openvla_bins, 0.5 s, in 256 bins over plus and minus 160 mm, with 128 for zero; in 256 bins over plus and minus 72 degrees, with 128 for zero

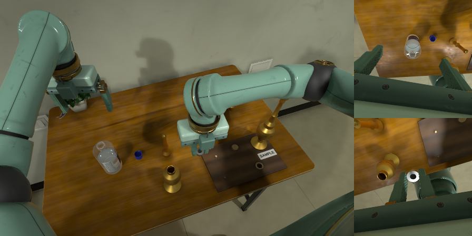R 62 86 562, 3 62 79, 98 -18 11, 23. L -241 -30 556, 2 62 79, 100 -3 -1, 110. Camera 678, -2 -61 -79

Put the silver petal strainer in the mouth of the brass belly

70 151 120 128 125 124 46 128 128 128 128 128 128 255
